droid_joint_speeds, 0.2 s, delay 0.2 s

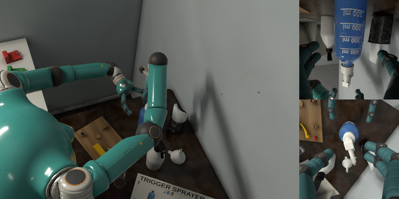R joints 99 18 -48 55 67 -105 40, 583 9 944, 0 0 -100, 98 20 0, 57, tips 0 -38 145, 12 37 147, -12 36 146. L joints 59 29 -29 43 -55 74 -12, 581 69 791, 4 -97 -22, 100 4 0, 108, tips 0 63 145, 12 -62 147, -12 -62 147. Torso joints 443. Base. Camera -138 -643 2300, 42 39 -82, 78 -62 11

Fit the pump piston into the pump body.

[-0.06, 0.12, 0.04, 0.20, 0.02, -0.07, 0.05, 0.55, 0.000, 0.000, 0.000, 0.000, 0.000, 0.000, 0.000, 0.000, 0.000, -0.10, 0.71, -0.49, 1.41, -0.65, -0.60, 1.43, 0.37, 0.000, -0.031, 0.000, 0.000, 0.032, 0.000, 0.000, 0.033, 0.000, 0.001, 0.000, 0.000, 0.00]
